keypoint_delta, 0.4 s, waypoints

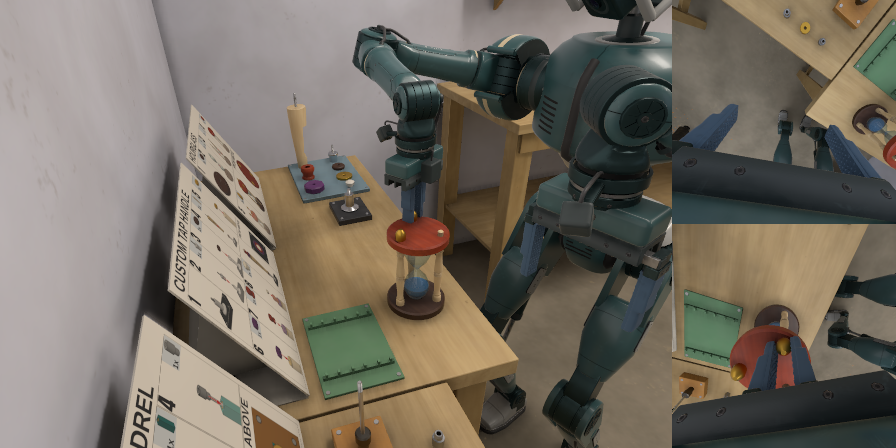R 114 422 720, -1 100 0, 70 1 72, 18. L 248 343 392, -1 100 0, -57 0 82, 110. Base. Camera 1423, -4 52 85, 100 7 0

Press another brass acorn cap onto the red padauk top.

R500500500490500489510500511 L499500499501501501502501502 B499500500
